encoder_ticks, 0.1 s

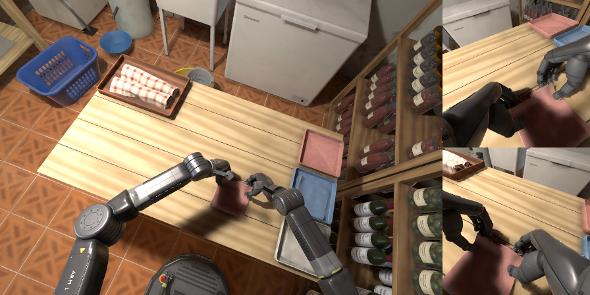R joints 81 22 -93 64 88 -49 45, 600 -35 29, -29 39 -87, 96 12 -26, 24, tips 15 27 125, 21 66 125, 4 67 126, -12 67 121, -27 69 109. L joints 69 24 -69 66 72 -62 40, 595 64 27, -30 -36 -88, -95 14 27, 24, tips 15 -27 124, 21 -66 126, 4 -67 125, -13 -66 121, -28 -69 109. Torso joints 330. Base. Camera 377 81 858, 39 5 -92, 35 -93 9
2970,2294,992,2774,3050,1489,2565,24,15,27,125,21,66,125,4,67,126,-12,67,121,-27,69,109,2831,2316,1260,2799,2871,1341,2502,24,15,-27,124,21,-66,126,4,-67,125,-13,-66,121,-28,-69,109,330,0,0,2048

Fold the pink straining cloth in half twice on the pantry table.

2970,2294,991,2774,3043,1495,2567,24,15,27,124,21,66,126,4,66,125,-12,67,122,-27,68,109,2830,2316,1260,2799,2867,1349,2501,25,15,-27,125,21,-67,126,4,-67,125,-13,-66,121,-27,-68,110,330,0,0,2048
